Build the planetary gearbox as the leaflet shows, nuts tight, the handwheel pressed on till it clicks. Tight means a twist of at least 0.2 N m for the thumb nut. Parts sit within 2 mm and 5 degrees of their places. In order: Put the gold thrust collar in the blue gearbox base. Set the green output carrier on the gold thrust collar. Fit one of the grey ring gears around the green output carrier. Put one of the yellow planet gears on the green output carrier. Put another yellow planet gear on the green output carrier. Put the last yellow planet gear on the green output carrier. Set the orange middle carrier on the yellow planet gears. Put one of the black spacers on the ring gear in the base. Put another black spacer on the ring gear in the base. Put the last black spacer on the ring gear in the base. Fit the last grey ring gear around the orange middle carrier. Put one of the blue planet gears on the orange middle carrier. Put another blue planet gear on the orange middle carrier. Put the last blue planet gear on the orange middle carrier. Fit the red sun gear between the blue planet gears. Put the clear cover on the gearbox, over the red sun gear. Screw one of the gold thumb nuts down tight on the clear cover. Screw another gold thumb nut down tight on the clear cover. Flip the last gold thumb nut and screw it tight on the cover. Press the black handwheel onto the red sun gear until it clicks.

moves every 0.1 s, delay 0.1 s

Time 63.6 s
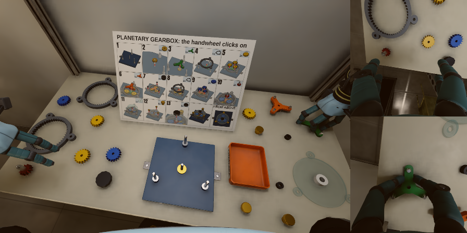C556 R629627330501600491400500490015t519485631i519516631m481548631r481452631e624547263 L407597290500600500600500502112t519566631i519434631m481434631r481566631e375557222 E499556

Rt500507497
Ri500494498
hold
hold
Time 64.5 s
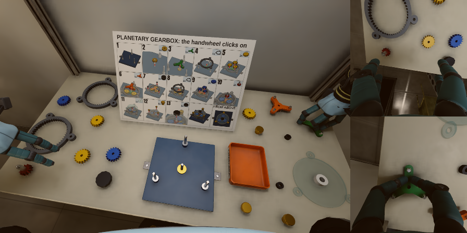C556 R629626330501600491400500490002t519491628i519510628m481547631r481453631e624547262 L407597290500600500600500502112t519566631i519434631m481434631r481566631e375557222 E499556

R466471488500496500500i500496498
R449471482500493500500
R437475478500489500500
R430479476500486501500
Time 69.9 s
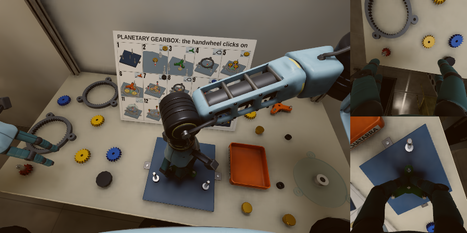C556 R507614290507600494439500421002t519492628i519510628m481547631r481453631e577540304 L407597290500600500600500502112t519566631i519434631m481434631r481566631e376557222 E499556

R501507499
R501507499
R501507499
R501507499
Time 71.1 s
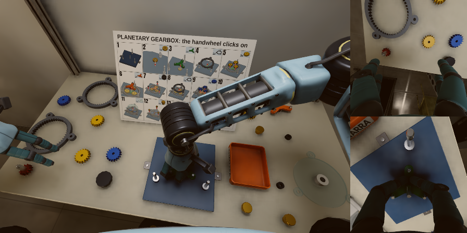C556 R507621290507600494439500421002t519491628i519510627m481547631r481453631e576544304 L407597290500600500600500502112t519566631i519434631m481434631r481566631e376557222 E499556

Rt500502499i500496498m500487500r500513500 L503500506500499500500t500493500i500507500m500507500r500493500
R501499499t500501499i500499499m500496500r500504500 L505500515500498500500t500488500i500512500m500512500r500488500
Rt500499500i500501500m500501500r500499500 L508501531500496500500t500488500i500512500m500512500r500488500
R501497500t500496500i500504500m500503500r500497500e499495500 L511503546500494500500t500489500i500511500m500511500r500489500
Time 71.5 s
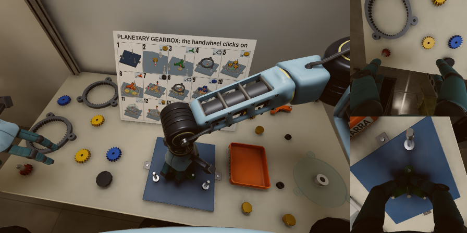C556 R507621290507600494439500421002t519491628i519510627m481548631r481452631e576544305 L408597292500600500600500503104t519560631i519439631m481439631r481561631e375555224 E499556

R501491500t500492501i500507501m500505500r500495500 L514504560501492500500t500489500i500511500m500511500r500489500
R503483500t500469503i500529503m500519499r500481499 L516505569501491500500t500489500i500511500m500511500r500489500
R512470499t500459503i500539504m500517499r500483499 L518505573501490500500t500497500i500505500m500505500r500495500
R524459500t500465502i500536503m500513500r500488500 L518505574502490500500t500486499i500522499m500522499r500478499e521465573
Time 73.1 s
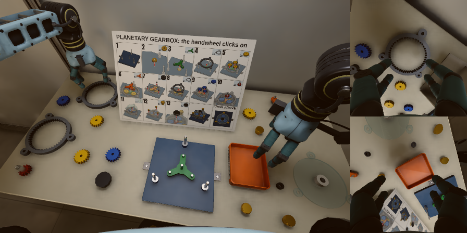C556 R567593296500600499439499421092t519446631i519555631m481555631r481446631e627543250 L425608369500600498594501535067t519542631i519458632m481458632r481542632e410540296 E499556

R565502489
R553507494500500499500 L499501500501500500500
R535511498
R519513499
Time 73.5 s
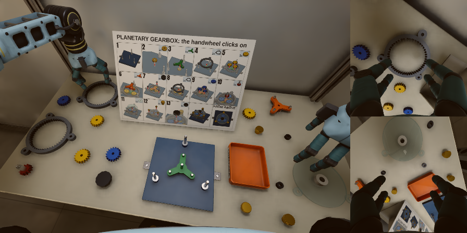C556 R589593294499600500438499421092t519446631i519555631m481555631r481446631e628551229 L425609370500600499594500535067t519542631i519458632m481458632r481542632e411541297 E499556

hold
R502505498
L499499498
hold
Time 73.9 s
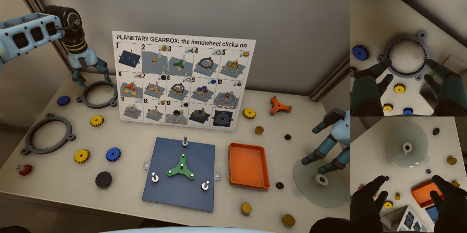C556 R594596294500600500439500421092t519446631i519555631m481555631r481446631e627552225 L425609370500600500594500535067t519542631i519458632m481458632r481542632e411541296 E499556

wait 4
R498499499 L499499498
hold
L499499498
hold
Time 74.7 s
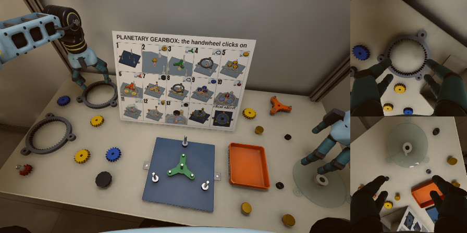C556 R593597293500600500439500421092t519446631i519555631m481555631r481446631e627552226 L425609370500600500594500535067t519542631i519458632m481458632r481542632e410540296 E499556

R499500499
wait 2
L499505498
L498512497
L496524497
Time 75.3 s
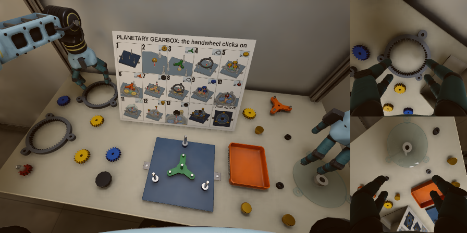C556 R593597293500600500439500421092t519446631i519555631m481555631r481446631e627552226 L425610370500600500594500535067t519542631i519458632m481458632r481542632e410540296 E499556

L496533497
L497537498
L498535498
L499527498
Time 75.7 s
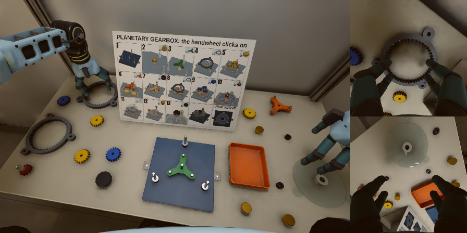C556 R593597294500600500439500421092t519446631i519555631m481555631r481446631e627552226 L424620370500600499594500535067t519542631i519458632m481458632r481542632e411545296 E499556

L500518498
L500510499
hold
L499502499
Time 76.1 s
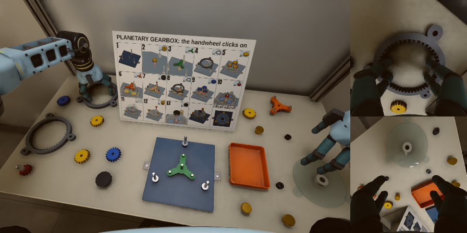C556 R593597293500600500439500421092t519446631i519555631m481555631r481446631e627552226 L424626369500600500594500535067t519542631i519458632m481458632r481542632e412549297 E499556

hold
hold
Lt500507500i500488500m500489500r500510500
Li500484498m500487499r500513499
Li500482497m500484498r500515498
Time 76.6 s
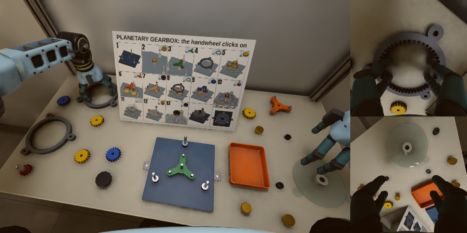C556 R593597294500600500439500421092t519446631i519555631m481555631r481446631e627552226 L424627369500600500594500535074t519545631i519454632m481455632r481545632e412549297 E499556

Lt500503500i500482496m500485497r500514498
Lt500506500i500482496m500482496r500516497
Lt500509499i500482496m500482496r500518496
Lt500513498i500482495
Lt500516497
Lt500518496m500482496
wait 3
L500492499
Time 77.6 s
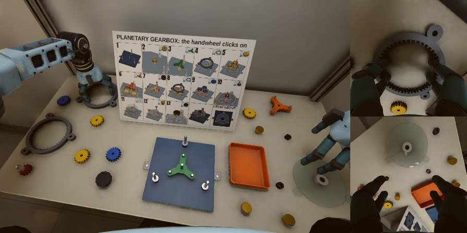C556 R593597294500600500439500421092t519446631i519555631m481555631r481446631e627552226 L424627369500600500594500535077t519547631i519453631m481453632r481547632e412549297 E499556

L499484496
L497469484501503500500
L495458467500509500500e461467475
L495454447500520500500e448463460
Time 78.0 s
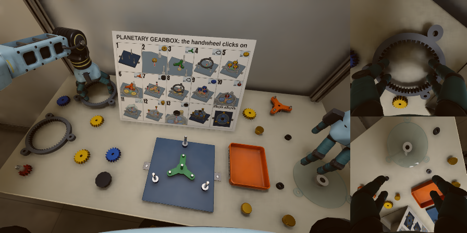C556 R593597293500600500439500421092t519446631i519555631m481555631r481446631e627552225 L424621367500600500594500534077t518547631i519454631m481454632r481547631e409546295 E499556

L498457431500530500500e446468452
L508465423499538500500e451478449
L519471421499541500500e460487452
L530477424498542500500e471492460
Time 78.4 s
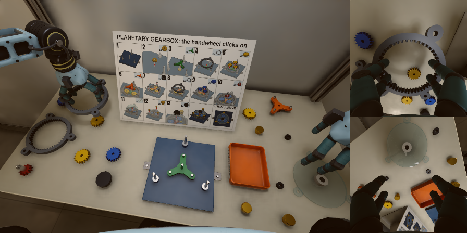C556 R593597294500600500439500421092t519446631i519555631m481555631r481446631e628552226 L424608347499600502600501502077t518547631i519454631m481454632r481547631e392536282 E499556

L539480427498542500500
L548483432498543500500
L555485437498543500500
L562487445498543500500
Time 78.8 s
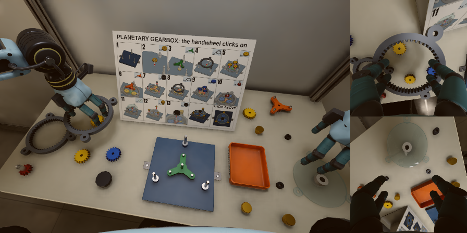C556 R593597294500600500439500421092t519446631i519555631m481555631r481446631e628552226 L436602324499600502590502456077t518547631i519454631m481454632r481547631e384533270 E499556

L568489451498542500500
L571491456498542500500e529482534
L572491458499542500500e538480539
L573491460499543499500e547480541
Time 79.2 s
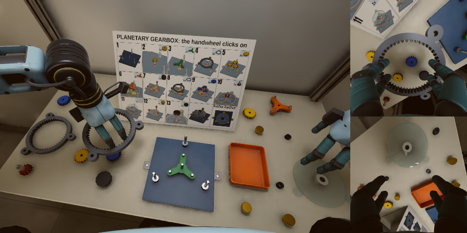C556 R593597294500600500439500421092t519446631i519555631m481555631r481446631e627551226 L461598307498600501556502417077t518547631i519454631m481454632r481547631e392528279 E499556

L573491462499543499500
L574491465499543499500
L576492468499542499500
L577495473499537499500
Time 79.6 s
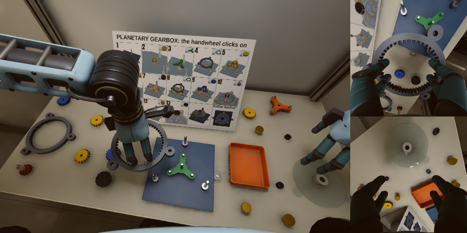C556 R593597294500600500439500421092t519446631i519555631m481555631r481446631e627552226 L481596297498600502517502401077t518547631i519454631m481454632r481547631e405524289 E499556

L574500477499530499500e575499527
L558512484499519499500e561505519
R499499499 L539523489e544510513
L520526494e525512508
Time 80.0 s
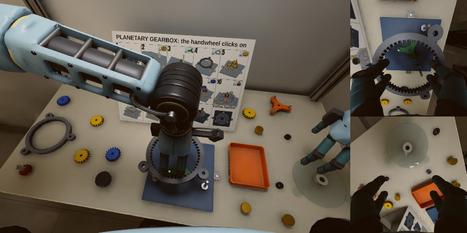C556 R593597294500600500439500421092t519446631i519555631m481555631r481446631e627551226 L503597291498600501486500401077t518547631i519454631m481454632r481548631e428523299 E499556

L508522497
L502514499
L500508499
hold
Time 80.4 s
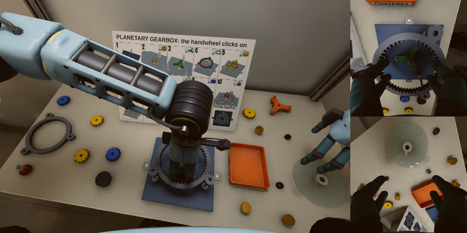C556 R593596294500600500439500421092t519446631i519555631m481555631r481446631e627551226 L507604290499600500484500401077t518547631i519454631m481454632r481548631e435526301 E499556

hold
hold
hold
L498499499500500499500
L497499499
